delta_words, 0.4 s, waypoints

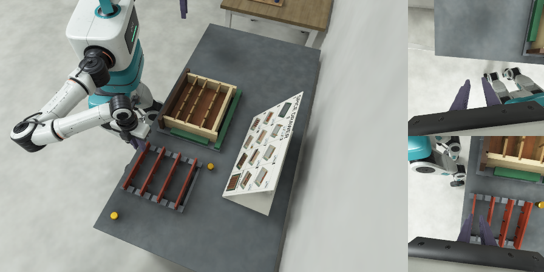R -251 893 474, 1 100 1, 93 0 -36, 20. L -100 825 1217, 0 100 0, -13 0 -99, 34. Base. Camera 1021, 0 86 51, 100 0 0

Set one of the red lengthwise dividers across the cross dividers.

R left 31 down 26 near 49 tipaway 0 L right 0 B500500500
